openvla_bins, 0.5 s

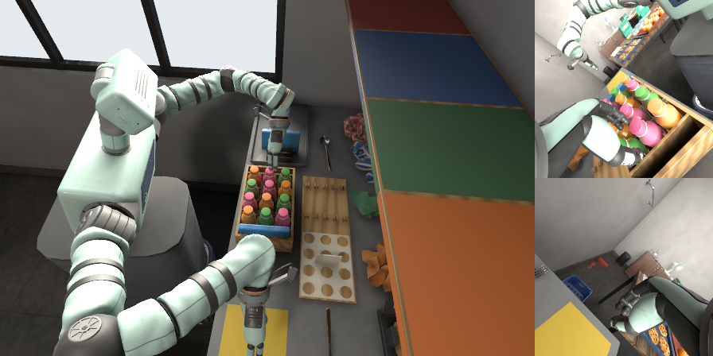R -22 348 623, -2 73 68, -8 68 -73, 11, tips 13 27 105, 18 51 105, 3 52 105. L 20 -52 962, 1 64 76, 9 -76 64, 42, tips 13 -12 104, 18 -66 106, 4 -66 105. Base. Camera 1645, 1 -63 -77

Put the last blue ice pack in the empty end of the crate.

128 128 128 128 128 128 34 128 128 128 128 128 128 128 128 128 149 59 187 131 120 135 133 128 128 128 128 128 128 128 128 128 128 128 128
